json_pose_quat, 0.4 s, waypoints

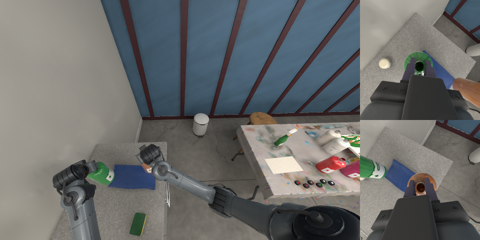R 600 -68 436, 57 6 -82, 11 -99 0, 27. L 694 191 436, 57 -5 -82, -8 -100 0, 27. Base. Head -36 48. Camera 223 -46 1078, 54 -39 -74, -59 -81 0
{"right": {"position": [0.600, -0.068, 0.436], "rotation": [0.014, -0.953, -0.051, -0.300], "gripper": 0.027}, "left": {"position": [0.694, 0.191, 0.436], "rotation": [0.013, 0.953, -0.039, 0.300], "gripper": 0.027}, "base": [0.000, 0.000, 0.000], "head": [-0.628, 0.839]}

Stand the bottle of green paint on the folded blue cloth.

{"right": {"position": [0.600, -0.068, 0.439], "rotation": [0.015, -0.952, -0.051, -0.301], "gripper": 0.000}, "left": {"position": [0.695, 0.135, 0.400], "rotation": [0.012, 0.953, -0.039, 0.301], "gripper": 0.000}}
